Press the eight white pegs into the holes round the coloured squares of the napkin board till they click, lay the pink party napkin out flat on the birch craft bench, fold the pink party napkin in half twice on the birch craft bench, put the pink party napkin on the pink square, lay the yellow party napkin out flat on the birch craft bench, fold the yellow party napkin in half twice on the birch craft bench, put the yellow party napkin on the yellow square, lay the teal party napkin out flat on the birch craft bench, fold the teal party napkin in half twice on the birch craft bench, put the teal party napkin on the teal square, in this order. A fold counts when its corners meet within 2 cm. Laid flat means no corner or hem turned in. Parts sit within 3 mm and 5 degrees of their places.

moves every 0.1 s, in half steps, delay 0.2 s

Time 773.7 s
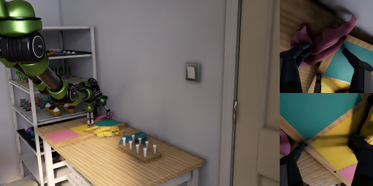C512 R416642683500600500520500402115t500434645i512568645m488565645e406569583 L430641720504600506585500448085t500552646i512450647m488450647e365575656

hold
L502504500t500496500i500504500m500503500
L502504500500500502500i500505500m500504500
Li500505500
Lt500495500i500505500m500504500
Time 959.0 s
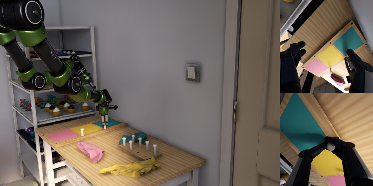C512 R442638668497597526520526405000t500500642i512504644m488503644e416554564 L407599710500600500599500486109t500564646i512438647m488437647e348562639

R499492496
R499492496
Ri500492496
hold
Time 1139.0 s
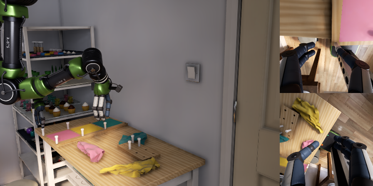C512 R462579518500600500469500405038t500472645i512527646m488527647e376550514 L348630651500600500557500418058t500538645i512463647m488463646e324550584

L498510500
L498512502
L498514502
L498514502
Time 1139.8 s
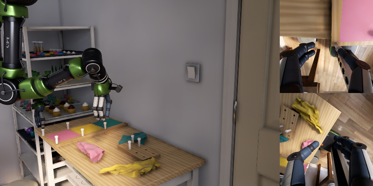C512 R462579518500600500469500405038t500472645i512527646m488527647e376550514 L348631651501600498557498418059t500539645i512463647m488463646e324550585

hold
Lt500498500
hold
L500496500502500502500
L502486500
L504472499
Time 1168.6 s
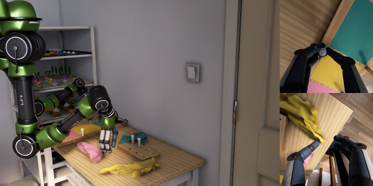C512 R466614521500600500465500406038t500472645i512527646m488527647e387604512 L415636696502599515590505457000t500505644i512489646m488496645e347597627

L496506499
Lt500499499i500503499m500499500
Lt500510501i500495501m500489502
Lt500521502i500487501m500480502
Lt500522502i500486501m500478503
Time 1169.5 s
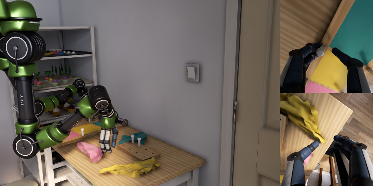C512 R466614521500600500465500406038t500472645i512527646m488527647e387604512 L414637696502599515590505457031t500525646i512476647m488477647e347598627

hold
L498494500498500500500m500503500
L496484499494500501500m500502500
L493472503487500502500
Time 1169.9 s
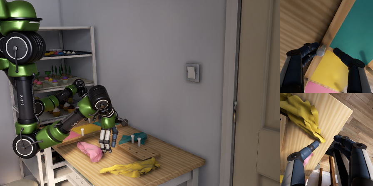C512 R466614521500600500465500406038t500472645i512527646m488527647e387604512 L414637696502599515590505457037t500527646i512473647m488472647e347598627

L489462504481500502500
L484458507481500502500
L477458512481500502500
L470468517485500501500
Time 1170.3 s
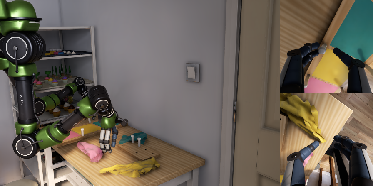C512 R466614521500600500465500406038t500472645i512527646m488527647e387604512 L414634696501600509590503457036t500527646i512474647m488474647e348596630

L463478521
L463488521
L467492520
L477496514
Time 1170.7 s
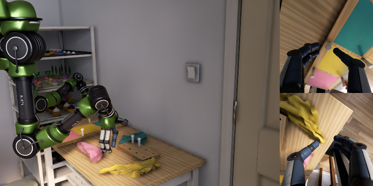C512 R466614521500600500465500406038t500472645i512527646m488527647e387604512 L409628699501600500590500457036t500527646i512474647m488474647e349594635

hold
hold
L498498500
hold
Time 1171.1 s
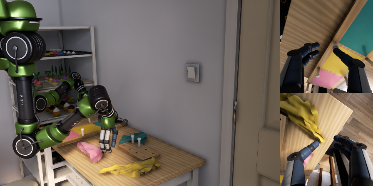C512 R466614521500600500465500406038t500472645i512527646m488527647e387604512 L405628701501600500590499457036t500527646i512474647m488474647e347594636

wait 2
L498502498
L498504498
L498508500
L498508500
L498508500
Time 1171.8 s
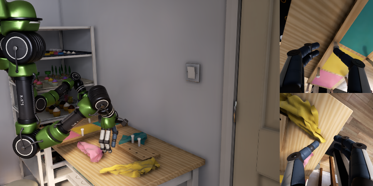C512 R466614521500600500465500406038t500472645i512527646m488527647e387604512 L405628701500600500590500457036t500527646i512474647m488474647e347594636

L498506500
L498498498
hold
hold
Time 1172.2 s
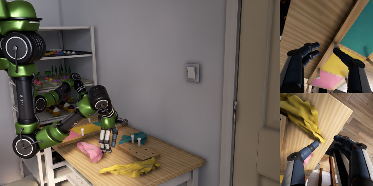C512 R466614521500600500465500406038t500472645i512527646m488527647e387604512 L405629702501600500590499457036t500527646i512474647m488474647e347594636

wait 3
L500500498
L503502496
L505504495
L505504495t500501500
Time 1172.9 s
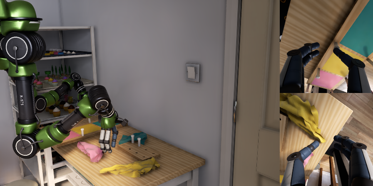C512 R466614521500600500465500406038t500472645i512527646m488527647e387604512 L405629701500600500590500457036t500527646i512474647m488474647e347594636

L503504495
L501504496
hold
Lt500503501
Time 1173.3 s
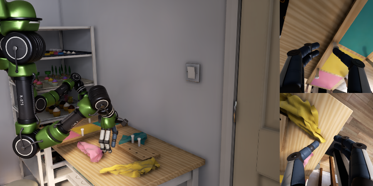C512 R466614521500600500465500406038t500472645i512527646m488527647e387604512 L406629701501600500590499457034t500525645i512474647m488474647e348594636

hold
Lt500504501
hold
L498506500
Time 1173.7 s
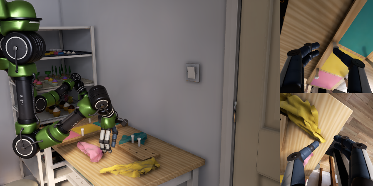C512 R466614521500600500465500406038t500472645i512527646m488527647e387604512 L406629701501600500590499457035t500526645i512474647m488474647e348594636

L498508500
L498510498
L496512497
L496514497
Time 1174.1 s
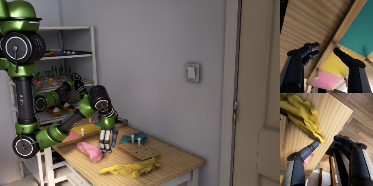C512 R466614521500600500465500406038t500472645i512527646m488527647e387604512 L406629701501600500590499457036t500528645i512474647m488474647e348594636

L496516499
L496516499
L498516500
hold
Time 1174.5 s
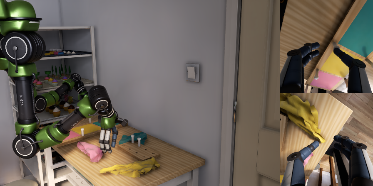C512 R466614521500600500465500406038t500472645i512527646m488527647e387604512 L406630701502600500590499457036t500528645i512474647m488474647e347594636

hold
hold
L496496497t500512501i500491500m500491500
L497484495t500523501i500483500m500483500
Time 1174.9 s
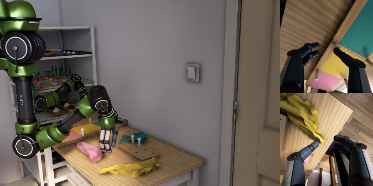C512 R466614521500600500465500406038t500472645i512527646m488527647e388604512 L406631701502600500590498457036t500527645i512474647m488474647e347594636

L502472482t500535499i500475500m500475500
L505464466502498502500i500477500m500477500
L506472448t500511499
L508484438500496502500t500499500
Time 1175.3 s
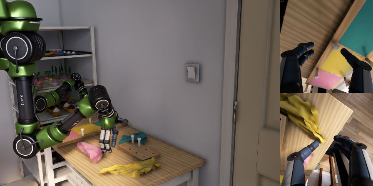C512 R467614522500600500465499406038t500472645i512527646m488527647e388604512 L406628700501600500590499457080t500553646i512456647m488456647e348594636

L509492434500496502500t500496501
L509496434500496502500
L511498433500496500500i500499500
L512498429500496500500
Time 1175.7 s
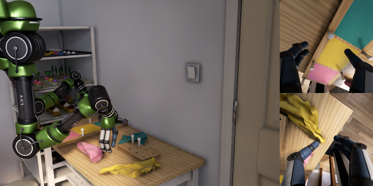C512 R466614521500600500465500406038t500472645i512527646m488527647e387604512 L408625690499600500591501459095t500557646i512445647m488445647e347597630

L512498429500496500500
L512500431500496500500
L511508435500494502500
L510516439
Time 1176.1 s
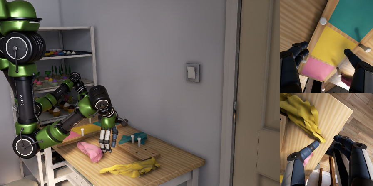C512 R466614521500600500465500406038t500472645i512527646m488527647e387604512 L410625679499600501592501461095t500557646i512444647m488445647e345599623

L508532451
L503546464
L502556480
L500560490
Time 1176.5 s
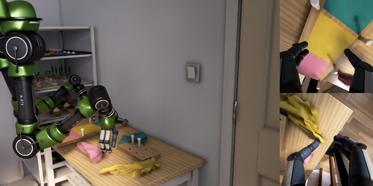C512 R466614521500600500465500406038t500472645i512527646m488527647e387604512 L412629669498600500593502463095t500557646i512444647m488445647e342601616

L499554496
L496544497
L496528497
hold
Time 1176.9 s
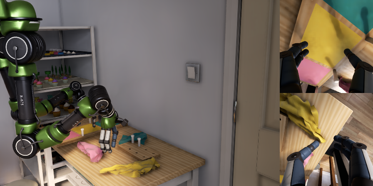C512 R466614521500600500465500406038t500472645i512527646m488527647e388604512 L412638667498600500593502463095t500557646i512444647m488445647e339602613

hold
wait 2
L498502500
L498506500
L498512500
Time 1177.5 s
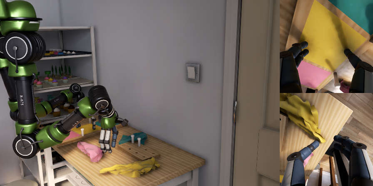C512 R466614521500600500465500406038t500472645i512527646m488527647e388604512 L412641667498600500593502463095t500557646i512444647m488445647e339602612

L498514500
L498518500
hold
L498516500t500501500m500499500
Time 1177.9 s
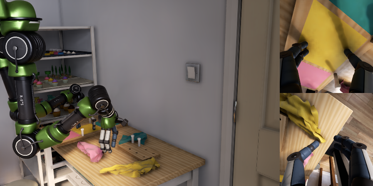C512 R466614521500600500465500406038t500472645i512527646m488527647e387604512 L412642667499600500593501463095t500557646i512444647m488445647e338602612

L498514500
L496512499
L492514498
L489514496500502502500
